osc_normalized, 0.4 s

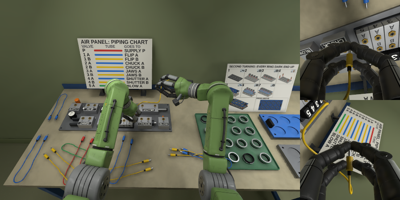R 628 -48 306, 56 76 -31, 6 34 94, 0, tips 19 -4 147, 18 7 148, -18 10 147, -18 -13 147. L 582 91 131, 25 -13 -96, 39 92 -3, 0, tips 18 6 146, 18 -6 146, -18 -12 147, -18 11 147. Base. Head 0 46. Camera 115 0 739, 70 0 -72, 0 -100 0

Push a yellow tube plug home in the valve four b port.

[0.092, -0.021, -0.148, -0.360, -0.200, 0.085, 1.00, 0.000, 0.000, 0.000, 0.000, 0.000, 0.000, 0.000, 0.000, 0.000, 0.000, 0.000, 0.000, 0.088, 0.106, 0.030, 0.013, -0.019, -0.029, 1.00, 0.000, 0.000, 0.000, 0.000, 0.000, 0.000, 0.000, 0.000, 0.000, 0.000, 0.000, 0.000, 0.000, 0.000, 0.000, 0.000, 0.000]
